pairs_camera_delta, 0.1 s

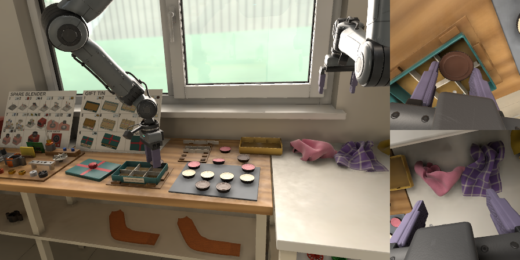R 514 -148 978, 10 87 48, 97 2 -23, 94. L -155 117 1005, 6 94 33, 53 25 -81, 50. Base. Camera 488, -6 -94 -33

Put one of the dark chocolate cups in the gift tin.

L: position x=+1 y=+4 z=+0 rotation rx=+0.1 ry=+0.0 rz=+0.0 grip=-2 | base forward=+0 left=+0 turn_left=+0.0
